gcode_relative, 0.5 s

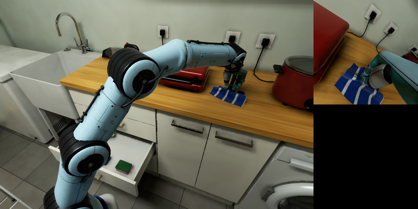R 480 -818 531, 3 -6 -100, 47 -88 7, 0, tips 18 46 149, 25 60 149, 5 57 149, -15 58 145, -32 60 130. Camera -63 -197 1000, 73 -29 -62, -38 -92 -2

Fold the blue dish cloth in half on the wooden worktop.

G91 G1 X-14.5 Y28.5 Z9.6 A-7.1 B-4.3 C0.3 S0.0
